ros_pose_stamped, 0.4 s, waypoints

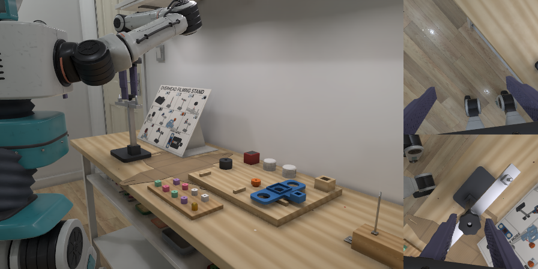R 409 -258 252, 0 -1 -100, 92 -40 0, 51. L 508 92 247, 0 0 -100, 0 -100 0, 128. Base. Camera -729 -469 359, 97 -5 -23, -6 -100 -1
right_pose: {position: {x: 0.4090, y: -0.2584, z: 0.2524}, orientation: {x: 0.836, y: 0.548, z: -0.002, w: 0.004}}
right_gripper: {position: 0.0514}
left_pose: {position: {x: 0.5080, y: 0.0921, z: 0.2468}, orientation: {x: 1.000, y: 0.000, z: 0.000, w: 0.000}}
left_gripper: {position: 0.1280}
base: {forward: 0.0000, left: 0.0000, turn_left: 0.000}

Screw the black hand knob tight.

right_pose: {position: {x: 0.4093, y: -0.2586, z: 0.2522}, orientation: {x: 0.530, y: 0.848, z: -0.001, w: 0.003}}
left_pose: {position: {x: 0.5081, y: 0.0922, z: 0.2466}, orientation: {x: 1.000, y: 0.000, z: 0.000, w: 0.000}}
